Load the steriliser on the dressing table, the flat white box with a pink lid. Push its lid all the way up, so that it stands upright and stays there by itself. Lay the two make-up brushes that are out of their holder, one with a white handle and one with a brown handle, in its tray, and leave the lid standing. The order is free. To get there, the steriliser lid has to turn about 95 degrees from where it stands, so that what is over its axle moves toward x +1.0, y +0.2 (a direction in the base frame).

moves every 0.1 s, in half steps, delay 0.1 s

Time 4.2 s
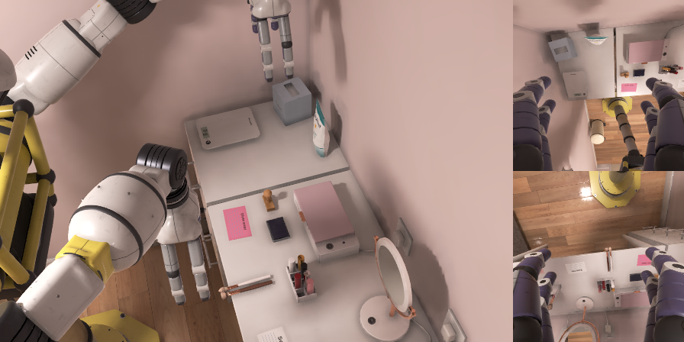C549 R435807449500600500483500599202t529383735i529616735m471616735r471384735e394703340 L491767601500600500517500401202t529617735i529383734m471383734r471617734e388734627

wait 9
R500500496 L500502496t500499500i500501500m500501500r500499500
R502500475 L502516470t500488500i500512500m500512500r500488500e497492497
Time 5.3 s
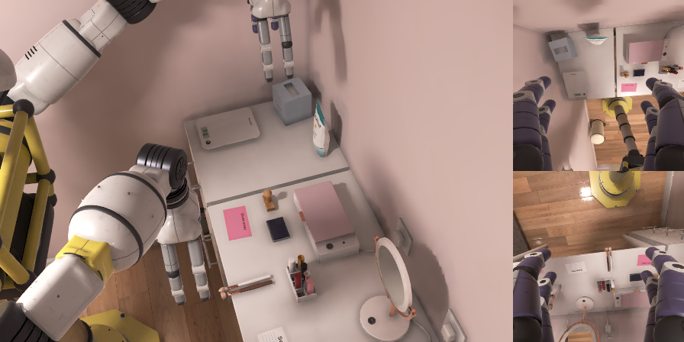C549 R435807448500600500483500599202t529383735i529616735m471616735r471384735e394703340 L491767601500600500517500401202t529617735i529383734m471383734r471617735e388734627

R506500452 L506532442500498500500i500512500m500512500r500488500e495482491
R508500438 L506540424t500489500i500511500m500511500r500489500e499482487
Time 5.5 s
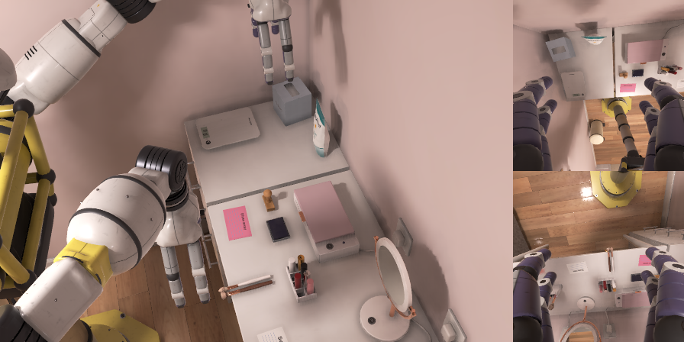C549 R436807443500600500483500599202t529383735i529616735m471616735r471384735e392704335 L492771595500600500518500402188t529607735i529393735m471393735r471607735e388733626

R508500438 L506540424500498500500t500494500i500511500m500511500r500489500e506496487
R506500442 L505542430t500495500i500511500m500511500r500489500e512508488
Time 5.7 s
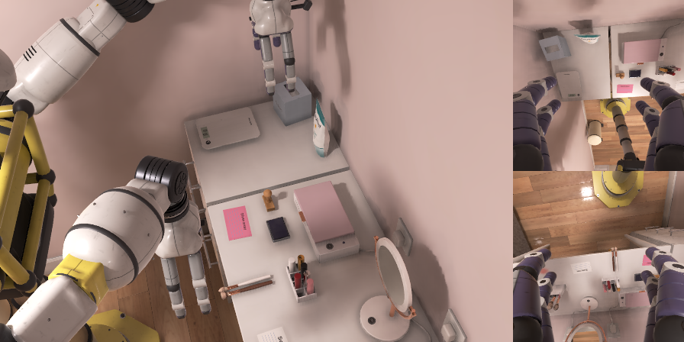C549 R437807436500600501483499599202t529383735i529616735m471616735r471384735e390706329 L492775586500600501518501402179t529603735i529398735m471398735r471602735e389732624

R506500442 L505540434t500495500i500511500m500511500r500489500
R505500439 L507544431t500493500i500511500m500511500r500489500
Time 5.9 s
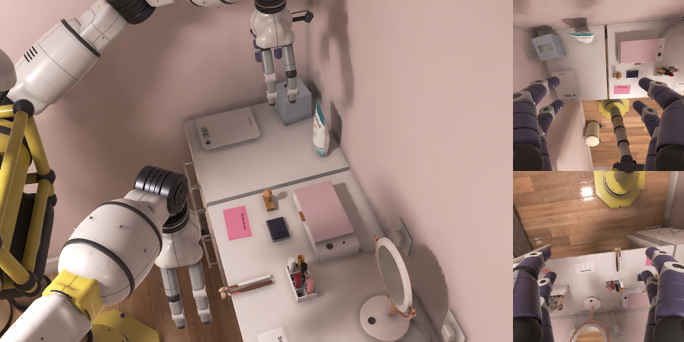C549 R437807432500600501483499599202t529383735i529616735m471616735r471384735e389707326 L493779581500600501519501402170t529600735i529404735m471404735r471596735e389732623

R507500440 L507546431497498501500t500492500i500511500m500511500r500489500
R506500442 L503550434t500492500i500511500m500511500r500489500
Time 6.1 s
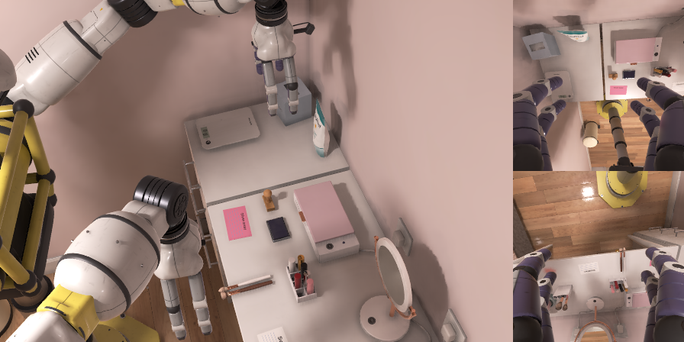C549 R438807425500600501483499599202t529383735i529616735m471616735r471384735e387710320 L493783573500600501519501402159t529595735i529411735m471411735r471589735e391734622

R507500446 L504550438496498498500t500492500i500511500m500511500r500489500e515516491
R504500467 L502552437t500492500i500512500m500512500r500488500e516516489
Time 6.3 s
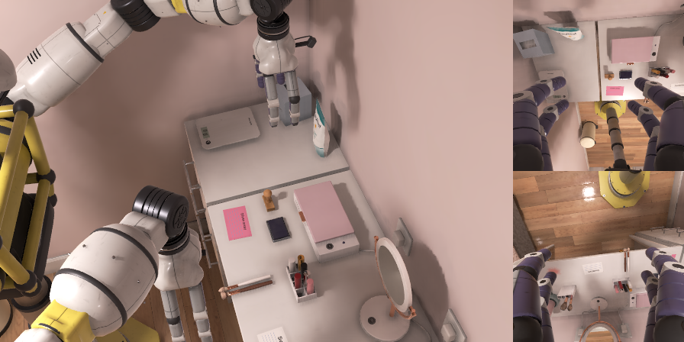C549 R439807419500600501483499599202t529383735i529616735m471616735r471384735e384712315 L494789566500600501520501402147t529590735i529417735m471417735r471583735e394736620

R501500487 L504554438t500491500i500512500m500512500r500488500e517518486
L505558441497498501500t500491500i500512500m500512500r500488500
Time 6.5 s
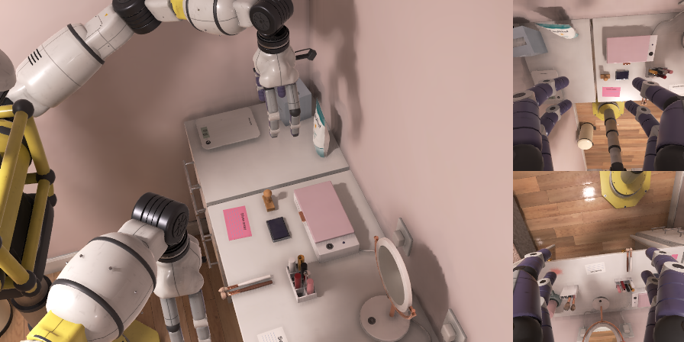C549 R439807416500600501483499599202t529383735i529616735m471616735r471384735e383714311 L494794559500600501521501402135t529585735i529425735m471425735r471575735e395738618

L503558444t500490500i500512500m500512500r500488500
L501558444498498499500t500490500i500512500m500512500r500488500
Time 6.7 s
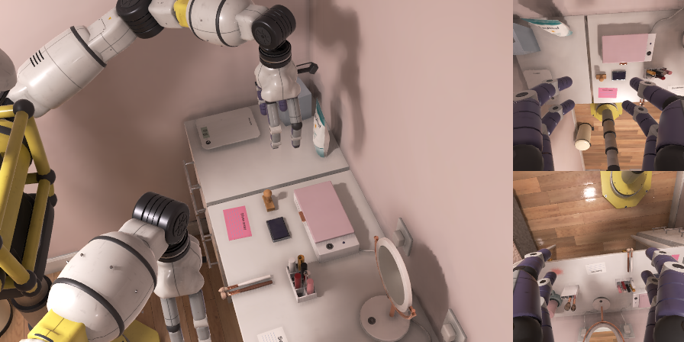C549 R439807416500600501483499599202t529383735i529616735m471616735r471384735e383714312 L494801553500600501522501402122t529579735i529432735m471432735r471568735e397740616

L502558446t500490500i500512500m500512500r500488500
L501564448498498499500t500490500i500512500m500512500r500488500e515522487
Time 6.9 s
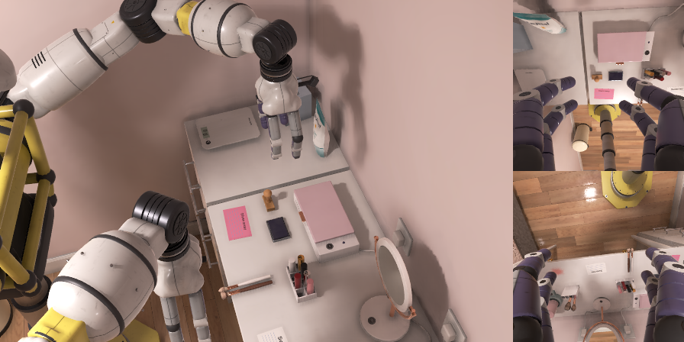C549 R439807416500600500483500599202t529383735i529616735m471616735r471384735e383713312 L494807546500600501523501403108t529573735i529439735m471439735r471561735e400743614

L501566448t500489500i500512497m500512497r500488497e515522485
L500564452t500488499i500512489m500512489r500488489e514526489
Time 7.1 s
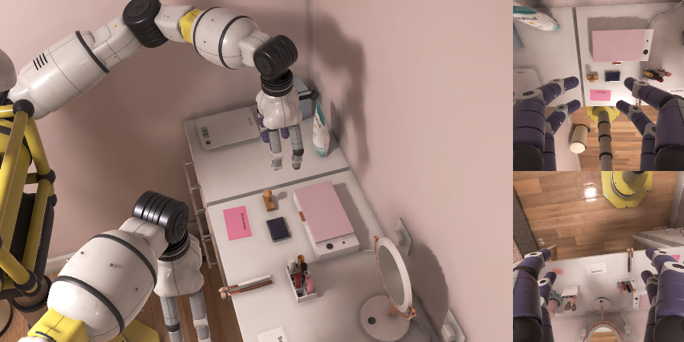C549 R439807416500600500483500599202t529383735i529616735m471616735r471384735e383713312 L495816539500600501524501403091t529565735i529448734m471448734r471552734e403746610

L500564452498498499500t500488500i500511484m500511484r500489484e515530487
L501566454t500488500i500512480m500512480r500488480e512526488
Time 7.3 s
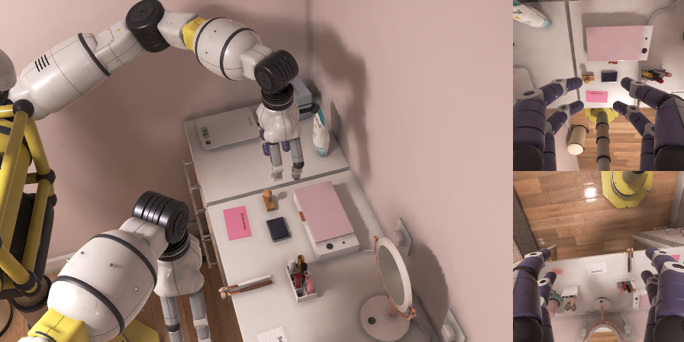C549 R439807416500600500483500599202t529383735i529616735m471616735r471384735e383713312 L495823534500600501524501403074t529557734i529457725m471457725r471543725e404749608

L500570456498498499500t500488493i500511486m500511486r500489486
L498570460t500488484i500510492m500510492r500490492
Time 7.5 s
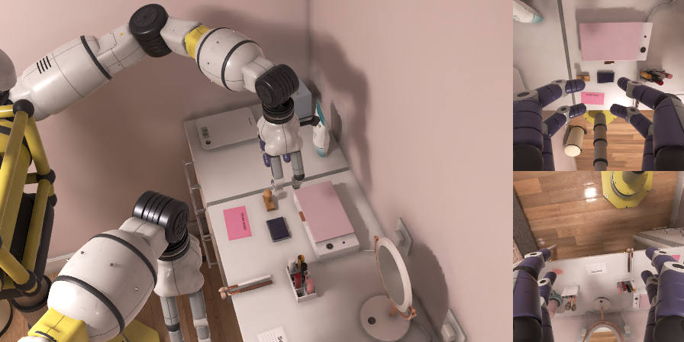C549 R439807416500600500483500599202t529383735i529616735m471616735r471384735e383713312 L495831529499600501525501403058t529549733i529465713m471465713r471535713e406752606

L497570462496498498500t500489479i500509498m500509498r500491498
L498570464t500488483i500506499m500506499r500494499
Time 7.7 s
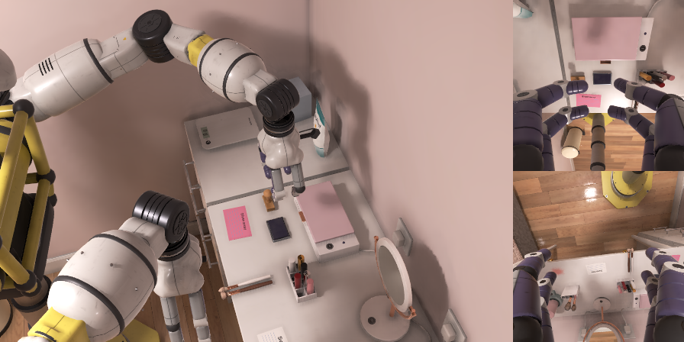C549 R439807416500600500483500599202t529383735i529616735m471616735r471384735e383713312 L494837526499600501525501403048t529542723i529469711m471469711r471532711e407754605

L498572466t500491491i500505500m500505500r500495500e511530490
L499572469498498499500t500492497
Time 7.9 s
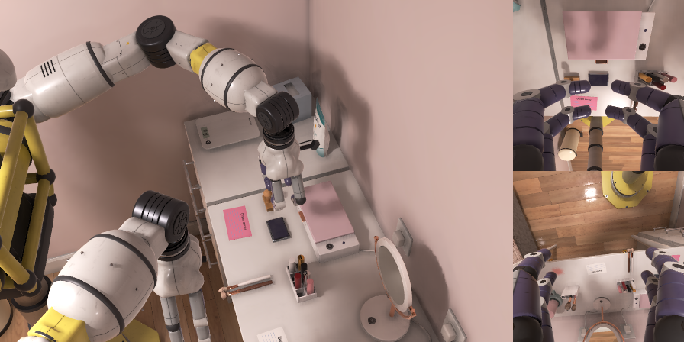C549 R439807416500600500483500599202t529383735i529616735m471616735r471384735e383713312 L494845522499600500526500403036t529535712i529473711m471473711r471527711e409758603

L503566475t500493499
L506568483t500498499i500501499m500501499r500499499
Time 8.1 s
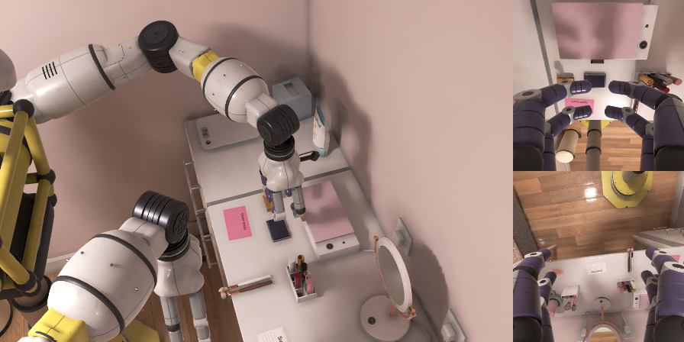C549 R439807416500600500483500599202t529383735i529616735m471616735r471384735e383713312 L494854518499600500527501404029t529529711i529475711m471475711r471526711e411764600

L510564491t500497499i500505498m500505498r500495498
L512562499t500500499i500502499m500502499r500498499e506528496
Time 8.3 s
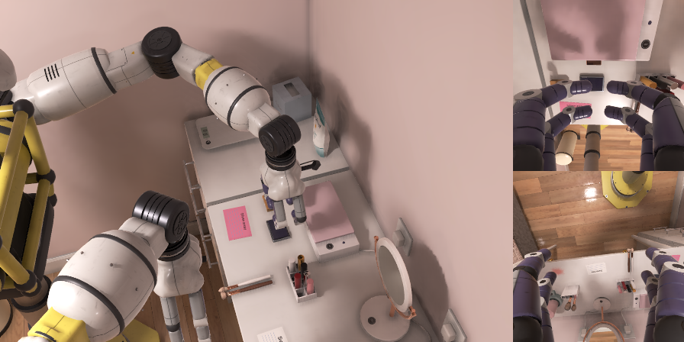C549 R439807416500600500483500599202t529383735i529616735m471616735r471384735e383713312 L495862517499600500527500404027t529528710i529476710m471476710r471524710e412768599

L512556503t500497499i500504498m500504498r500496498
L507540503t500498501i500497501m500497501r500503501
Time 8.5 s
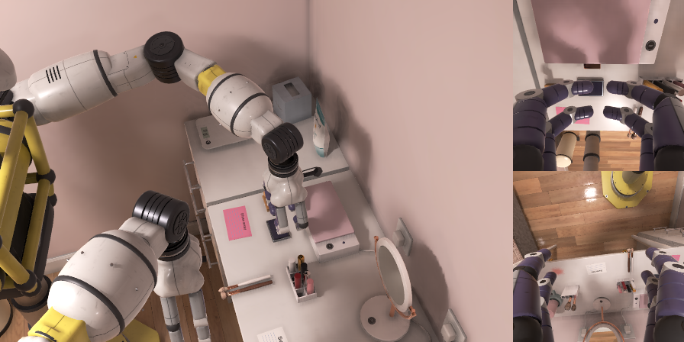C549 R439807416500600500483500599202t529383735i529616735m471616735r471384735e383713312 L496868517499600500527500404024t529527709i529478709m471478709r471523709e413770598

L503522503
L500506500
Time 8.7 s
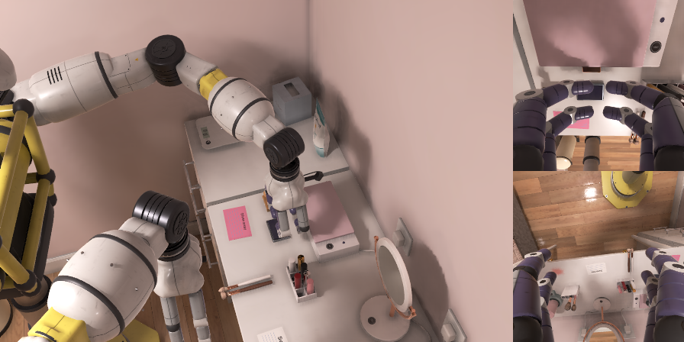C549 R439807416500600500483500599202t529383735i529616735m471616735r471384735e383713312 L497871517499600500527500404024t529525710i529476710m471476710r471524710e413772598

Lr500501501
L500500500
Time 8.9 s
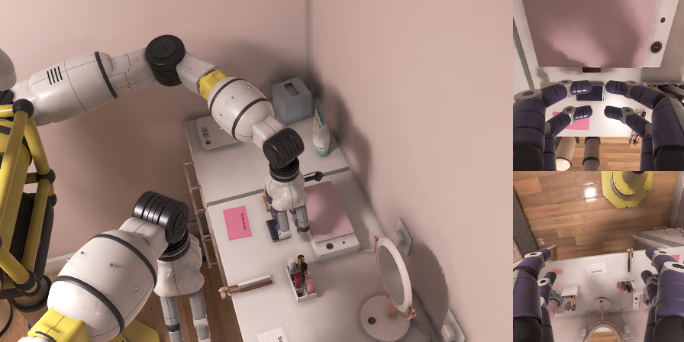C549 R439807416500600500483500599202t529383735i529616735m471616735r471384735e383713312 L497871517500600500527500404025t529525711i529475710m471475710r471525710e413772598

hold
hold
hold
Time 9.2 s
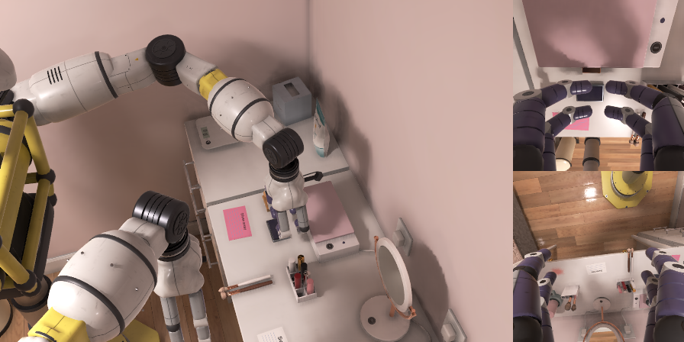C549 R439807416500600500483500599202t529383735i529616735m471616735r471384735e383713312 L497871517500600500527500404025t529525711i529475710m471475710r471525711e413772599

L500522500
L499544502
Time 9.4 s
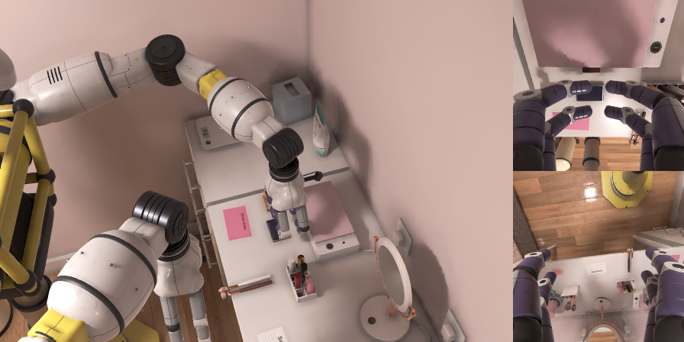C549 R439807416500600500483500599202t529383735i529616735m471616735r471384735e383713312 L497872517500600500527500404025t529525711i529475710m471475710r471525711e413773599

L501558503
L506550501e502520496
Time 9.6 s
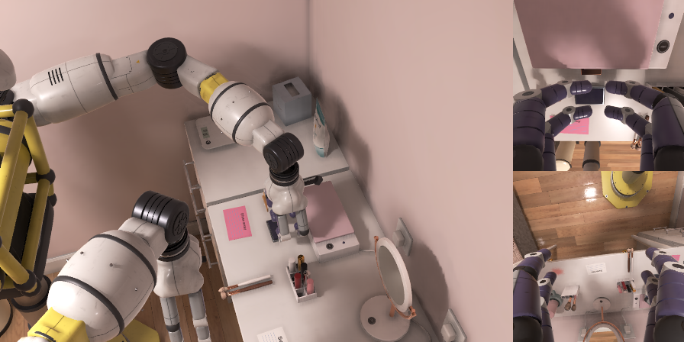C549 R439807416500600500483500599202t529383735i529616735m471616735r471384735e383713312 L497877517500600500527500404025t529525711i529475710m471475710r471525711e413775599

L510536502
L515518505501500498500
